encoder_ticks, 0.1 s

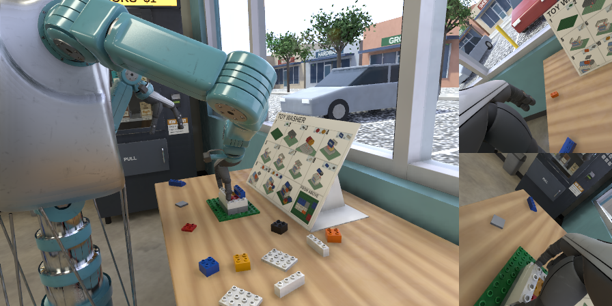R joints 57 55 -87 105 72 -32 -19, 408 -176 63, 0 1 -100, 41 91 1, 42, tips 15 7 124, 15 83 125, 6 45 63. L joints 18 -6 -27 137 -18 -115 15, 396 104 242, 0 0 -100, -100 0 0, 96, tips 15 12 123, 21 -106 124, 4 -106 125. Torso joints 318. Base. Camera -122 -809 385, 65 73 -24, 74 -67 -7
2699,2678,1060,3242,2864,1684,1832,42,15,7,124,15,83,125,6,45,63,2256,1975,1739,3607,1838,736,2213,96,15,12,123,21,-106,124,4,-106,125,318,0,0,2048

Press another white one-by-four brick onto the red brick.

2697,2682,1060,3246,2864,1684,1832,44,15,6,124,15,85,125,6,44,63,2257,1974,1739,3607,1838,736,2213,96,15,12,123,21,-106,124,4,-106,125,318,0,0,2048
